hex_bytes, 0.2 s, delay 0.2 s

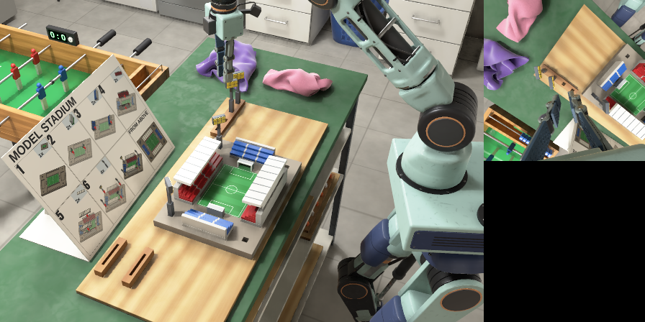R -45 828 1263, -1 100 0, 49 0 -87, 21. Base. Camera 1016, 0 67 74, 100 0 0

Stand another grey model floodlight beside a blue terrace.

8327C5892807805850D8D800800800
